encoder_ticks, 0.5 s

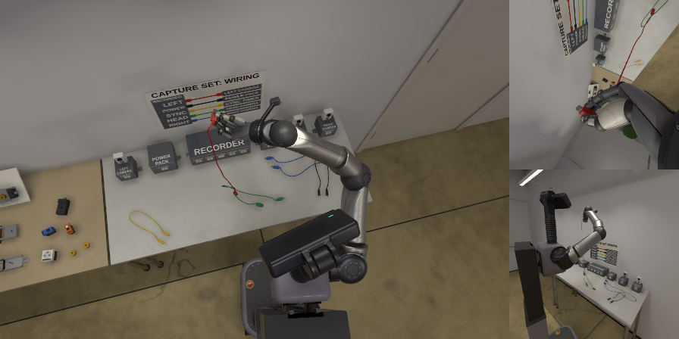R joints 118 10 116 77 101 56 19, 457 224 721, 41 87 27, 2 29 -96, 9, tips 13 27 105, 20 48 106, 6 50 106, -8 34 53. Torso joints 828. Base. Camera -25 154 1514, 37 -3 -93, -5 -100 1
3396,2161,3368,2923,3199,2684,2259,9,13,27,105,20,48,106,6,50,106,-8,34,53,828,0,0,2048

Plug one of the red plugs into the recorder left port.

3493,2069,3378,2753,3054,2478,2303,0,14,35,103,20,44,104,5,45,104,-8,34,51,828,0,0,2048
